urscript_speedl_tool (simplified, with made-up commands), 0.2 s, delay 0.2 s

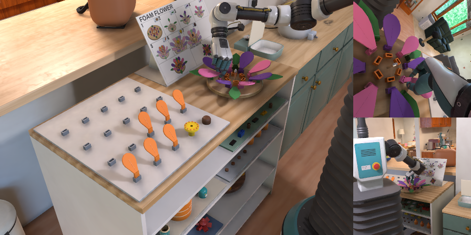R 159 710 1264, -23 97 -8, 31 0 -95, 4, tips 15 34 124, 16 60 125, 7 45 63, -10 43 56, -22 42 51. Base. Camera 774, -1 59 81, 100 2 0

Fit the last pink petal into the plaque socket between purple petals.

speedl(in_tool([0.014, -0.007, 0.001, -0.18, -0.38, 0.09]), a=5)
rq_move(255)
set_thumb([0.000, 0.000, 0.000])
set_index([0.000, 0.000, 0.000])
set_middle([0.000, 0.000, 0.000])
set_ring([0.000, 0.000, 0.000])
set_little([0.000, 0.000, 0.000])
set_base([0.000, 0.000, 0.00])
